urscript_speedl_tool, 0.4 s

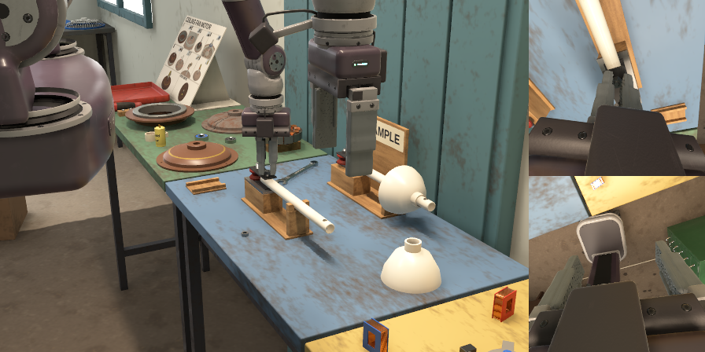R 83 235 712, 0 100 0, 27 0 -96, 94. L -3 452 1266, 0 100 0, -100 0 8, 12. Camera 1368, -1 35 94, 100 2 0

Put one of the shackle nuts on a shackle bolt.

speedl(in_tool([0.000, 0.000, 0.000, 0.00, 0.00, 0.00]), a=5) # right
rq_move(0) # right
speedl(in_tool([-0.001, -0.002, 0.000, -0.01, -0.01, 0.01]), a=5) # left
rq_move(231) # left
